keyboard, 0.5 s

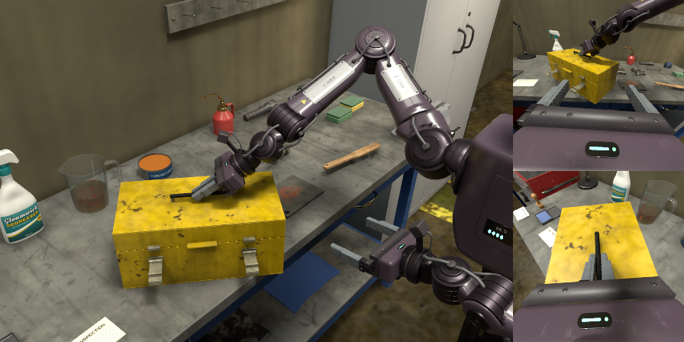R -142 707 969, -81 58 -11, -14 0 99, 9. L 203 657 755, -69 14 71, 72 0 69, 110. Camera 904, 0 55 83, 100 0 0

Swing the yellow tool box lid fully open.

R> a3 r24 w21 k15 l2 x9
